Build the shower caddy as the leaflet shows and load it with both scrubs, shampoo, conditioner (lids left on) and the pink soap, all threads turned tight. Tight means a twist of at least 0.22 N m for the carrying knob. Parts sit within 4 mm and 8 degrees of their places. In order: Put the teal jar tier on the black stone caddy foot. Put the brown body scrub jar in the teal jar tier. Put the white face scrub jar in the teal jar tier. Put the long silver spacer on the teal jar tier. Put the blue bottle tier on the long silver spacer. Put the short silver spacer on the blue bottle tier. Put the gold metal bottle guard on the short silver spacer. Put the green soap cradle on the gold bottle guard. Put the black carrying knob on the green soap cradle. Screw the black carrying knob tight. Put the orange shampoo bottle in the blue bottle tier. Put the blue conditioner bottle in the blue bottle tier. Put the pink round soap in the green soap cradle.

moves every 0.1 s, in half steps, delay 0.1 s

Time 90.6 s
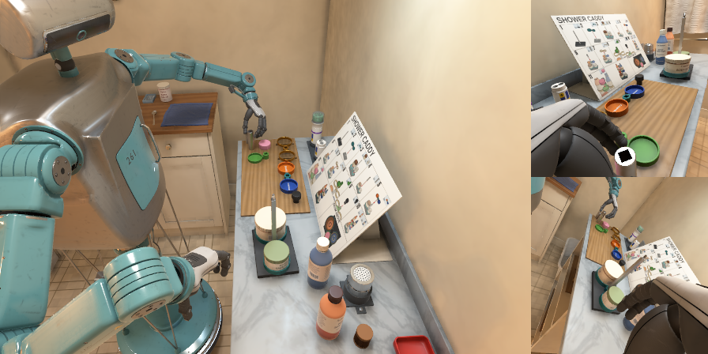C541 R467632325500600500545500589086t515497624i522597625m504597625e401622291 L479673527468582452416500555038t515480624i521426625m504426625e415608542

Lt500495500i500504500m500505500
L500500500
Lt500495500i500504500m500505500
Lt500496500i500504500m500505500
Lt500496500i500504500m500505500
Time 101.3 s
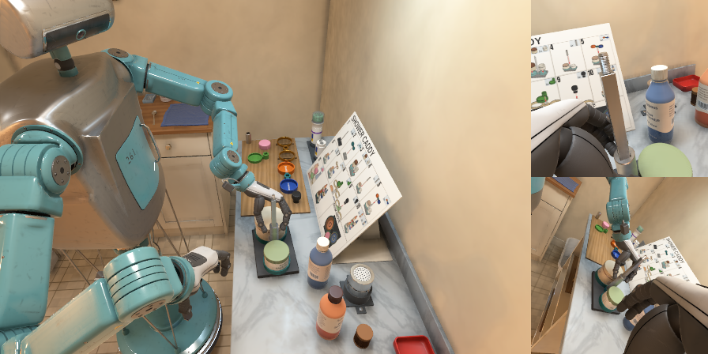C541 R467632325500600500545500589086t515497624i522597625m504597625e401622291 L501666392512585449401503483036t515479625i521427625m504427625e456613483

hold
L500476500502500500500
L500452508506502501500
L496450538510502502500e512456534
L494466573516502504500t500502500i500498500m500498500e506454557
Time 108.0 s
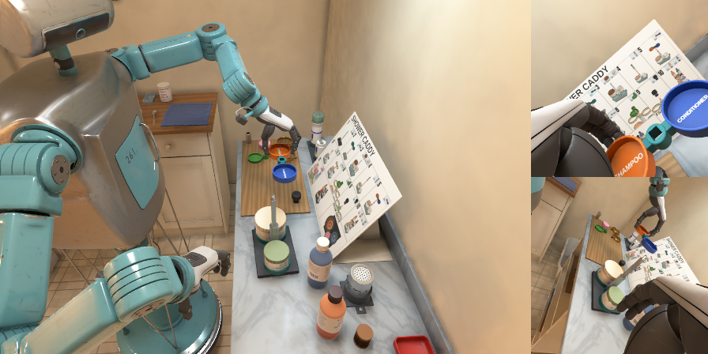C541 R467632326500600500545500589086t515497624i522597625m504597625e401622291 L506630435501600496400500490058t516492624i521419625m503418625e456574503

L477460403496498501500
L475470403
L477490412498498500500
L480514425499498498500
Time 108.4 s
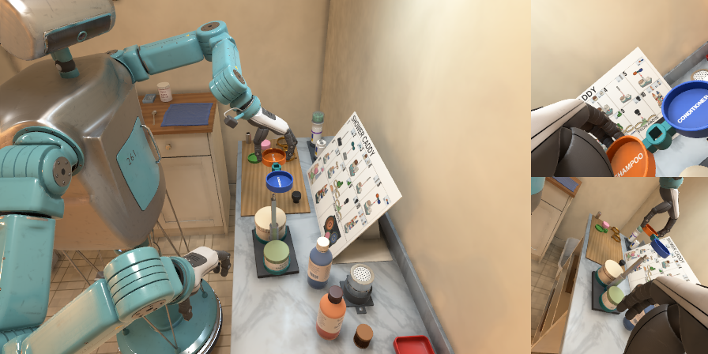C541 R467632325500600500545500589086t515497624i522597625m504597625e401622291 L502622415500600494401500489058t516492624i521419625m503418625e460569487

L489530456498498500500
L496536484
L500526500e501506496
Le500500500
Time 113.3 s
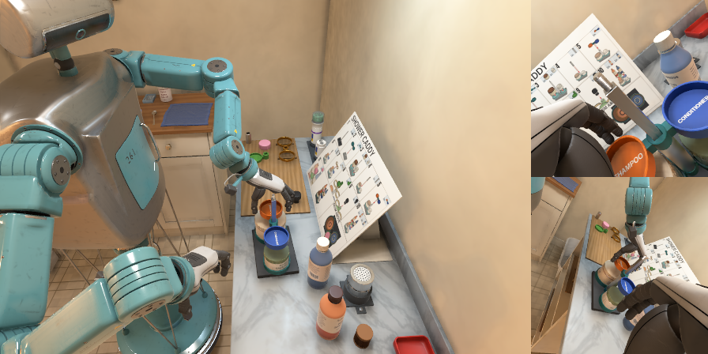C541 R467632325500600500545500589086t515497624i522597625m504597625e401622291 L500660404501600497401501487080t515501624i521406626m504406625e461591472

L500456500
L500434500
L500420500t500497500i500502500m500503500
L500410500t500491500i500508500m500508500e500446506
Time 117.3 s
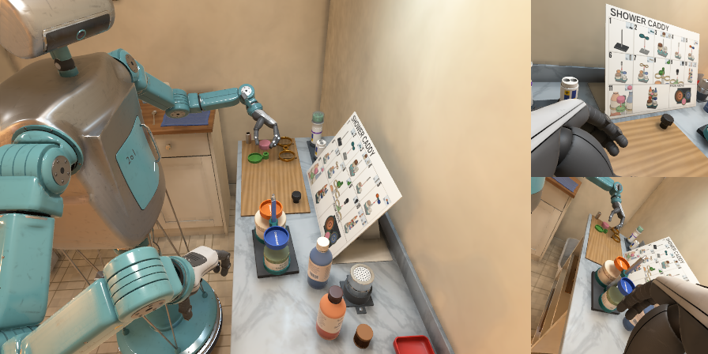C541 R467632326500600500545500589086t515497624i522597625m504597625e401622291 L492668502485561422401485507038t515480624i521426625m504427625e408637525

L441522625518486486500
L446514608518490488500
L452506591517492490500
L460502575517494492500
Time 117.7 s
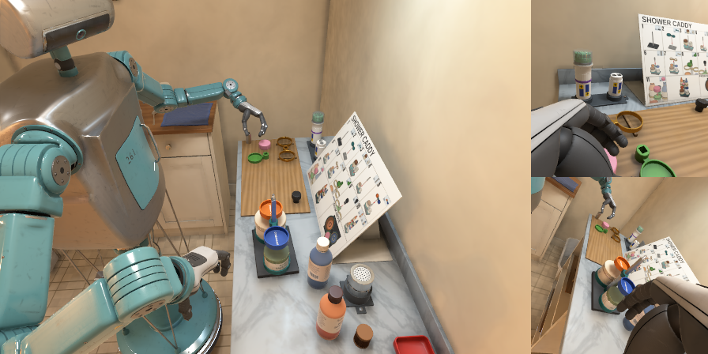C541 R467632326500600500545500589086t515497624i522597625m504597625e401622291 L481673528499571429400496497038t515480624i521426625m504427625e394635531

L469500556514496495500
L480498538509498496500
L488498522
hold
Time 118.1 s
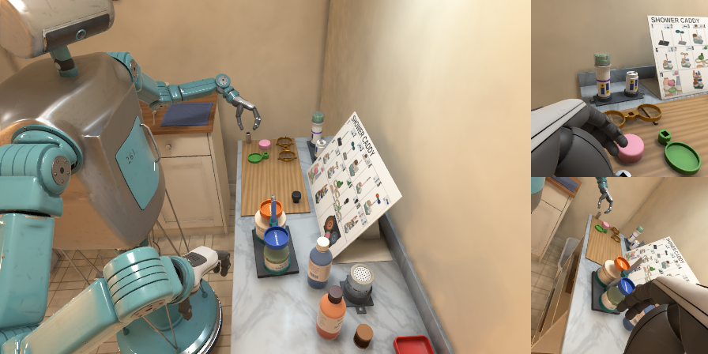C541 R467632326500600500545500589086t515497624i522597625m504597625e401622291 L475673539504576436400500494038t515480624i521426625m504427625e388632534

hold
L500504498
L500524498
L500544498
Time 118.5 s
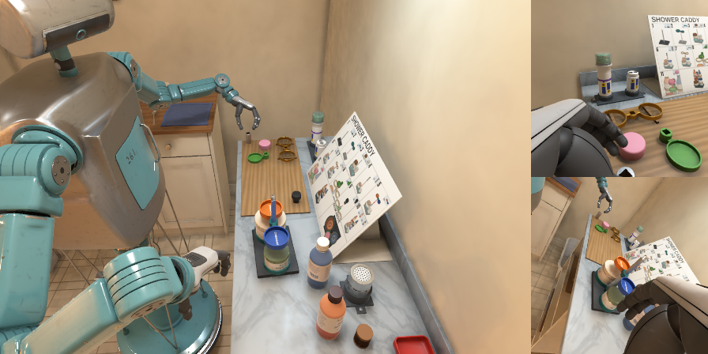C541 R467632325500600500545500589086t515497624i522597625m504597625e401622291 L475673539504576436400500494038t515480624i521426625m504427625e388632534

L502550499
L502544499502498500500
L500526500
hold
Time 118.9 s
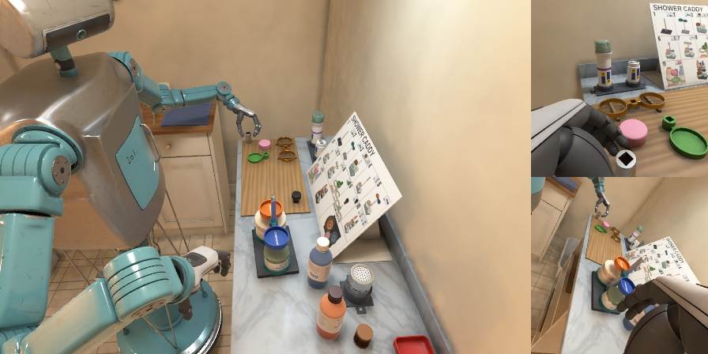C541 R467632326500600500545500589086t515497624i522597625m504597625e401622291 L475683539504577436400500493038t515480624i521426625m504427625e391635531

hold
Lt500498500i500503500m500503500
Lt500496500i500505500m500505500
Lt500496500i500505500m500505500
Lt500496500i500505500m500505500
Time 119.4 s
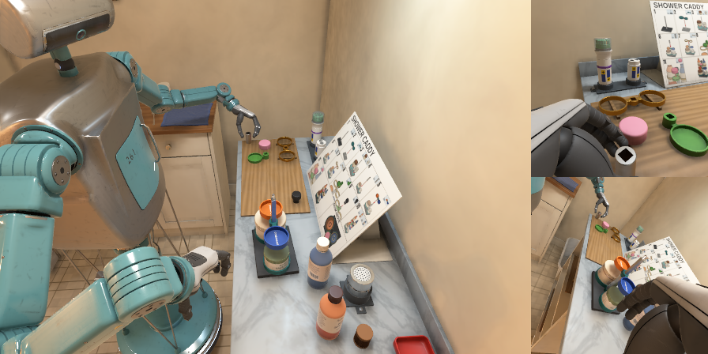C541 R467632325500600500545500589086t515497624i522597625m504597625e401622291 L475683539504577436400500493032t515478624i521430625m504430625e390635531

Lt500497500i500505500m500505500
Lt500497500i500505500m500505500
Lt500496500i500506500m500505500
Lt500496500i500506500m500505500
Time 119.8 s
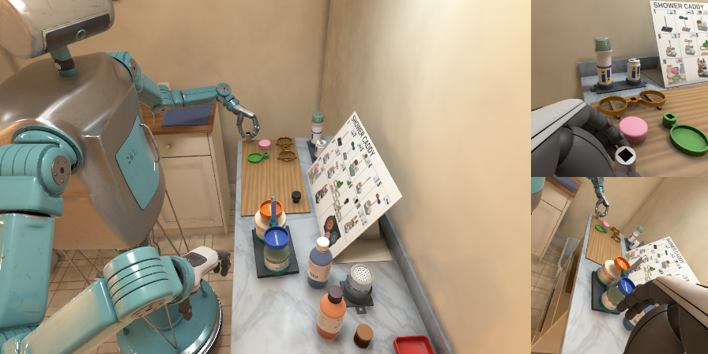C541 R467632325500600500545500589086t515497624i522597625m504597625e401622291 L475683539504577436400500493024t515474624i521435626m504435625e390635531

Lt500501500i500506500m500501500
Lt500497499i500502499m500501499
Lt501491498i500504498m500502499
Lt501486497i499505498m500503499
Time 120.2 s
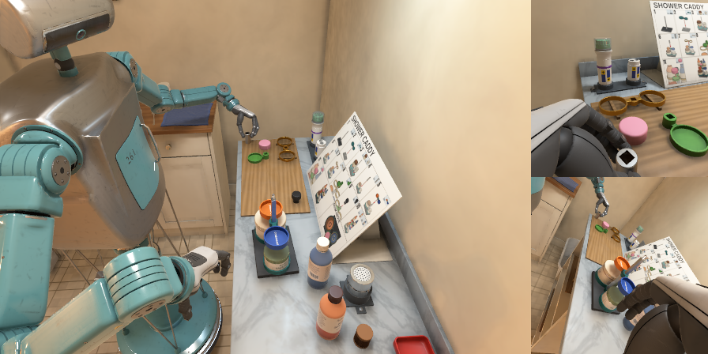C541 R467632325500600500545500589086t515497624i522597625m504597625e401622291 L475683539504577436400500493021t515475624i521439626m504438625e390635531

Lt501488498i499506498m500503499
Lt501489497i499507497m500505498
hold
Li500508498
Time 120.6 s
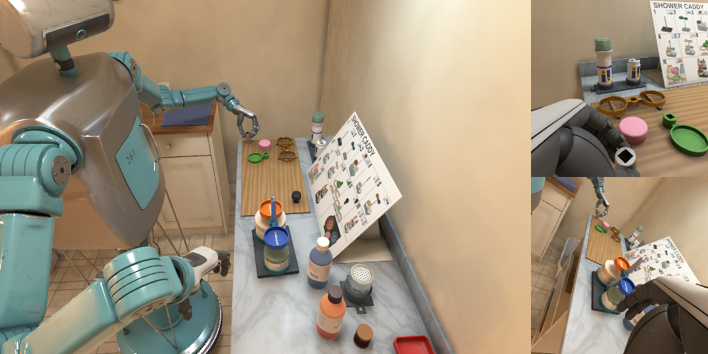C541 R467632325500600500545500589086t515497624i522597625m504597625e401622291 L475683539504577436400500493018t516472624i521439625m504438625e390635531

hold
hold
L500474498500502500500
L502448490500506500500
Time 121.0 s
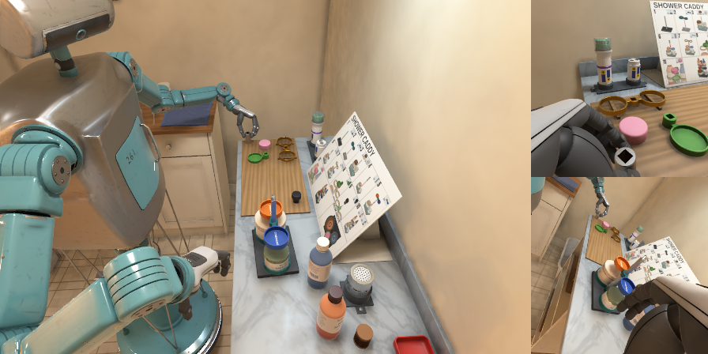C541 R467632325500600500545500589086t515497624i522597625m504597625e401622291 L475683539504577436400500493018t516472624i521439625m503438625e390635532

L507434465500508500500
L513436433498508500500
L516442411498506500500
L518448404500506500500
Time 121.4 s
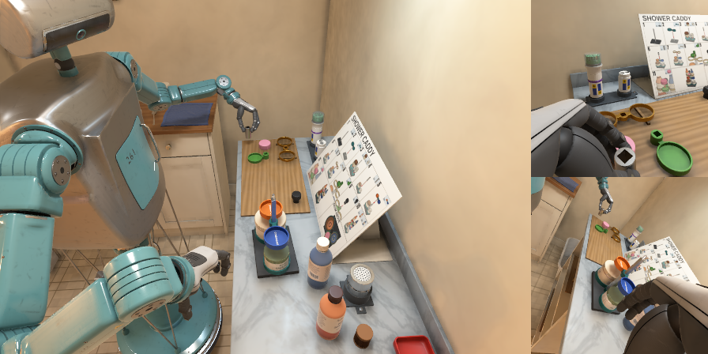C541 R467632326500600500545500589086t515497624i522597625m504597625e401622291 L477670530501577436400500498018t516472624i521439626m503438625e386634533

L519452402500506500500
L519452400498506500500e506498501
L519452400498504500500
L519452400498504500500
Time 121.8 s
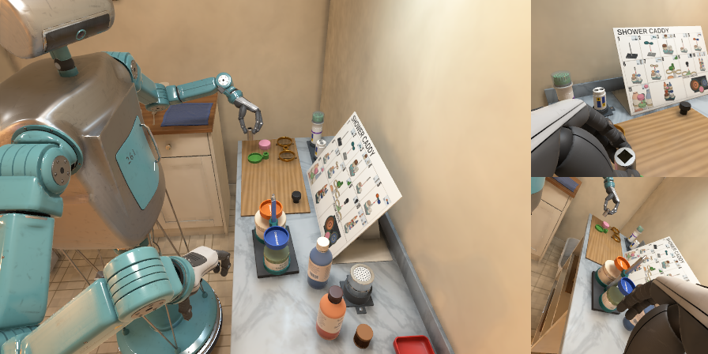C541 R467632326500600500545500589086t515497624i522597625m504597625e401622291 L480661511498577436400500502018t516472624i521439626m503438625e386634533

L519454402498506500500
L519454402
L517454399500504500500
L517452399500504500500
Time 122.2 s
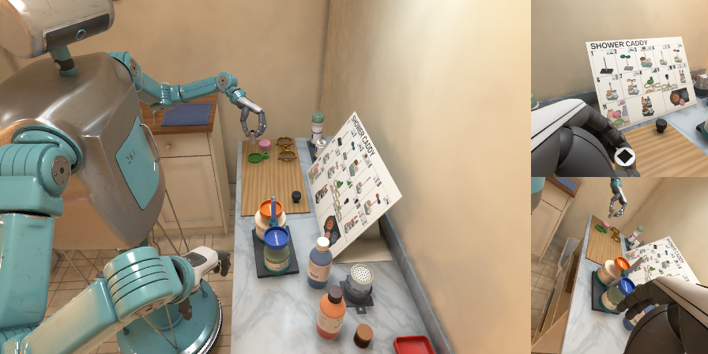C541 R467632326500600500545500589086t515497624i522597625m504597625e401622291 L484651491496577436400500505018t516472624i521439626m503438625e392634532

L519452400500506500500
L519452402t500489498m501504499
L517454401498504500500e571514458
L517454399498504500500
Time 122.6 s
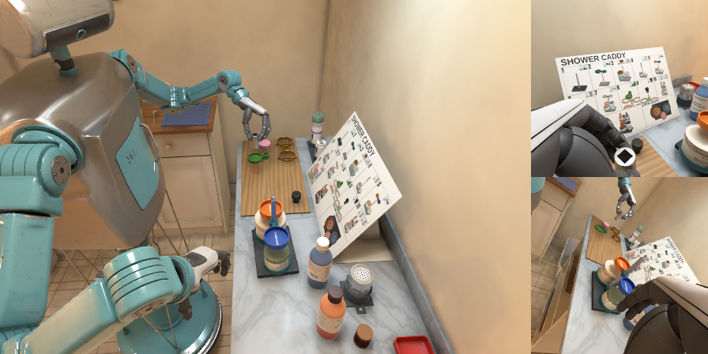C541 R467632326500600500545500589086t515497624i522597625m504597625e401622291 L488640467494577437400499509018t515472624i521439625m504438625e409636525

L518456397500506500500
L517456399500506500500
L517458399
L520460398499504498500
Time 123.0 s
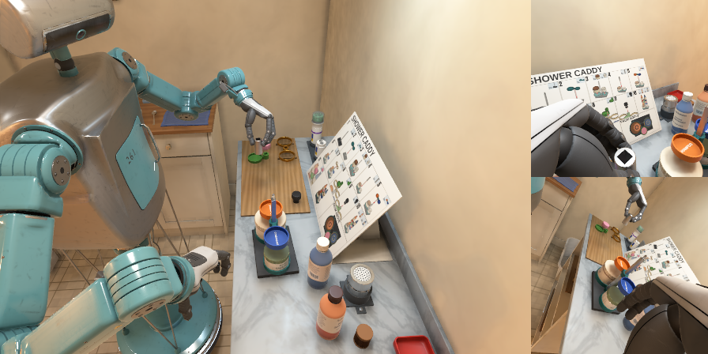C541 R467632325500600500545500589086t515497624i522597625m504597625e401622291 L491632448492577437401499512018t515472624i521439626m504438626e421637517

L520460396500506498500
L518462395500506500500
L518464397500506500500
L518464397498506500500
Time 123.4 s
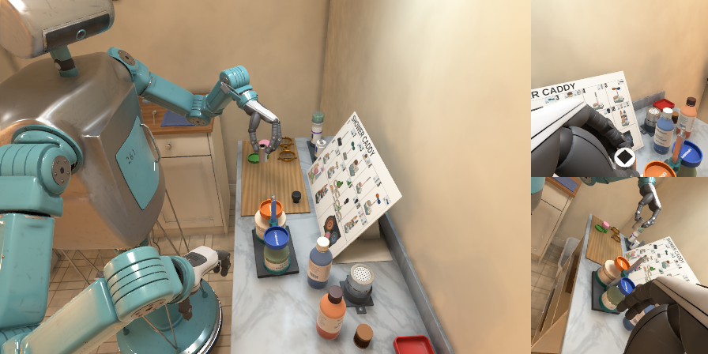C541 R467632325500600500545500589086t515497624i522597625m504597625e401622291 L495624427490577437401500516018t515472624i521439626m504438626e437634502

L518466395498506500500e555456438
L519470393500506500500e556436459
L519486402500506500500e549434469
L515504415498508500500e532458463
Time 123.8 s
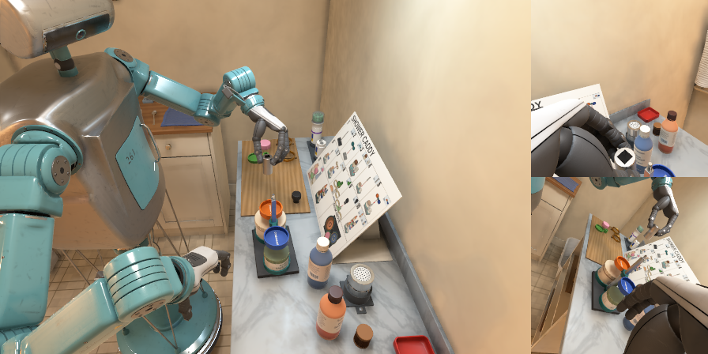C541 R467632325500600500545500589086t515497624i522597625m504597625e401622291 L499617402486577438402499521018t515472624i521439626m504438626e451621487

L511524449498508500500
L505536481
L500528498
L500512502
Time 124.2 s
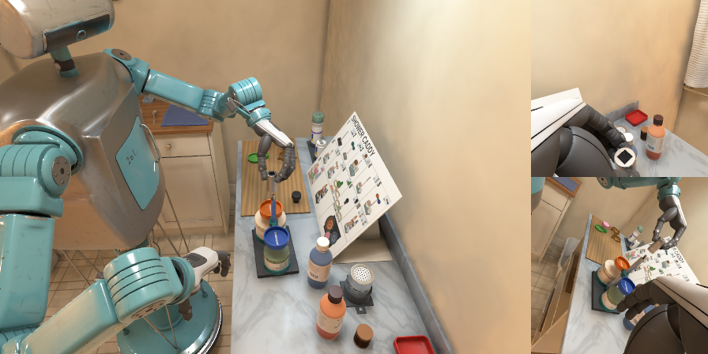C541 R467632325500600500545500589086t515497624i522597625m504597625e401622291 L501621392483577438403499525018t515472624i521439626m504438626e452620483

hold
hold
L502500500502502499500
L502500500505502497500
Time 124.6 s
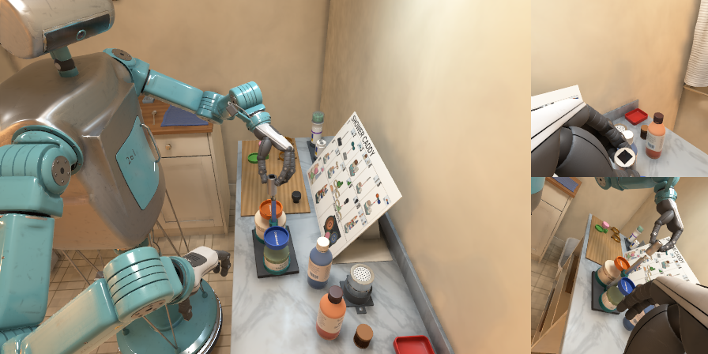C541 R467632325500600500545500589086t515497624i522597625m504597625e401622291 L501622393484577438403500525018t515472624i521439626m504438626e452621484

L502502499507502498500
L503504497509502498500
L502506499508502500500
L502508500504500499500
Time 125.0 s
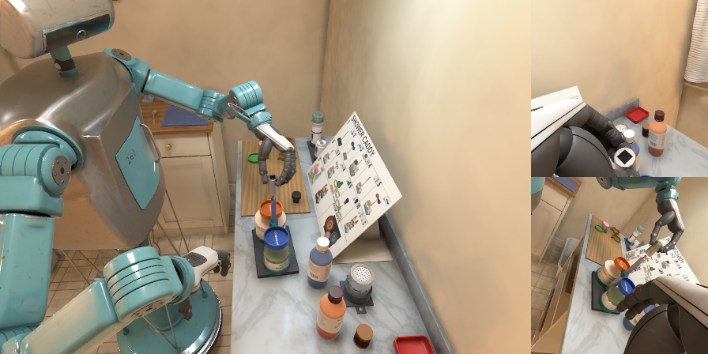C541 R467632325500600500545500589086t515497624i522597625m504597625e401622291 L501623392484580442404500527018t515472624i521439626m504438626e452620483

L502510500502500499500
L500510500
L500512498
L500512498
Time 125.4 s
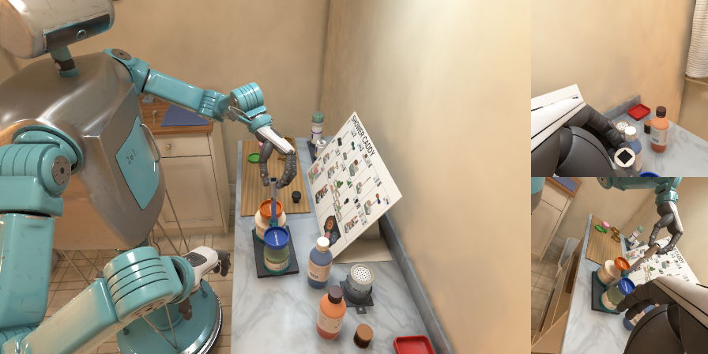C541 R467632326500600500545500589086t515497624i522597625m504597625e401622291 L502625393484581444404500527018t515472624i521439626m504438626e452620483

L500512500t502489497i499506498m500505498
L498512501
L500512502
L500512500
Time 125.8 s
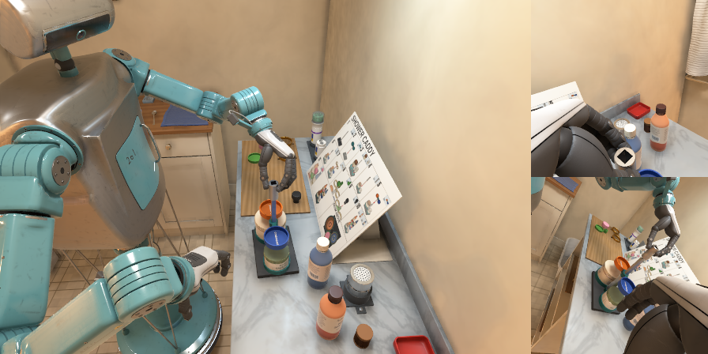C541 R467632325500600500545500589086t515497624i522597625m504597625e401622291 L502627392484581444404500527018t516472624i521439626m504438625e452621483

L500512500t500491498
L500512500t500493498i500505498m501504498
L500508500
Lm500503499
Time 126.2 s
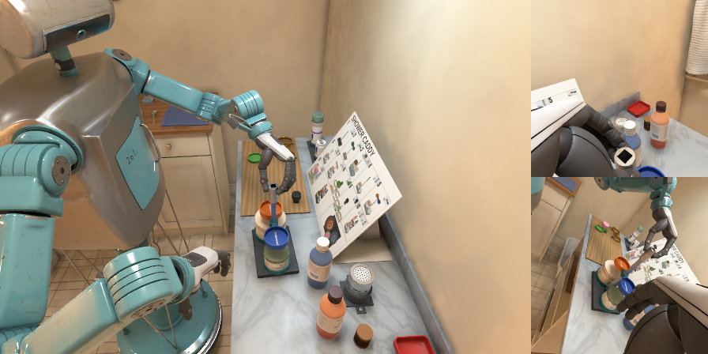C541 R467632325500600500545500589086t515497624i522597625m504597625e401622291 L502630392484581444404500527018t516472624i521439625m504438625e451622483

hold
hold
L500514500
L500530500
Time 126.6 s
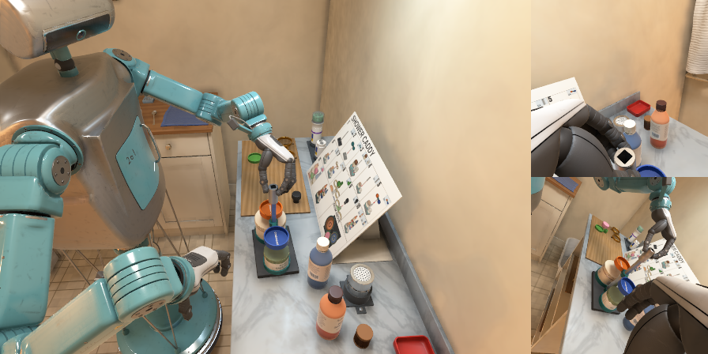C541 R467632325500600500545500589086t515497624i522597625m504597625e401622291 L502631392484581444404500527019t516473624i521439625m504438625e450623483

L500548500
L500558500
L500562500
L500556500
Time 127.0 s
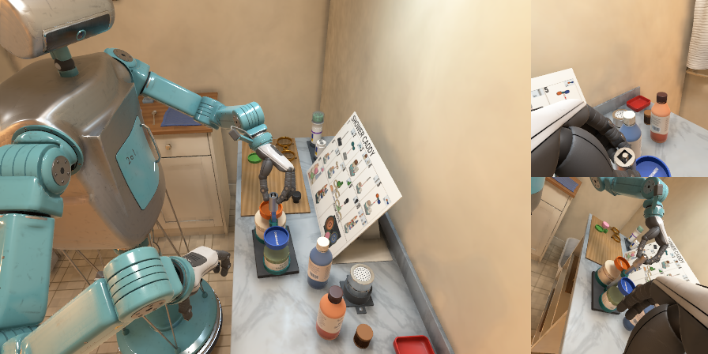C541 R467632325500600500545500589086t515497624i522597625m504597625e401622291 L502639392484581444404500527019t516473624i521439625m504438625e448627483

L500542500
L500530500t500494499i500503499
L500516500t500498500i500501500m500501500
Lt500501500i500499500m500499500
